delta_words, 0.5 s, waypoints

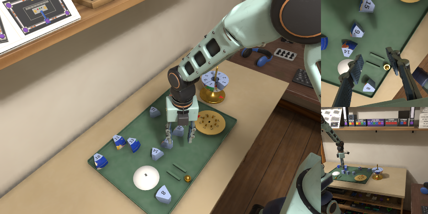R 51 656 484, 0 100 0, 100 0 4, 58. Base. Camera 791, -2 72 70, 100 3 0

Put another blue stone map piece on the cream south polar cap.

R left 61 down 21 near 147 ccw 24 B500500500
